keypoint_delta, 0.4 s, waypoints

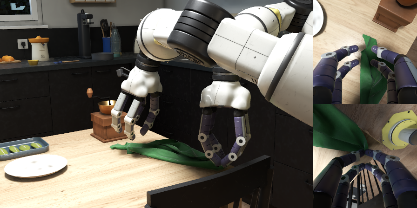R 198 424 1154, -4 99 -10, 93 0 -38, 0, tips 29 -11 236, 29 13 235, -29 11 236, -29 -9 236. L -98 388 1376, -26 95 16, 54 0 84, 44, tips 29 35 234, 29 -35 235, -29 -35 234, -29 35 234. Camera 1232, 0 21 98, 100 2 0

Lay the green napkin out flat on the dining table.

R500500500t500514494i500482493m500482492r500519492 L487556508492499502499499487t500500500i500500500m500500500r500500500
